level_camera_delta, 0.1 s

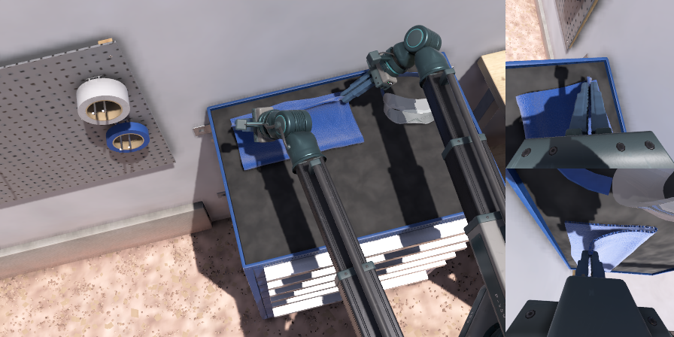R 167 1190 707, -67 73 -14, 21 0 -98, 4. L -111 1190 632, -56 73 40, -5 -51 86, 3. Camera 1250, -6 92 39, 100 7 0

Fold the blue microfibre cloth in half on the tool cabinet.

R497512509502500492496 L496510513498501492497
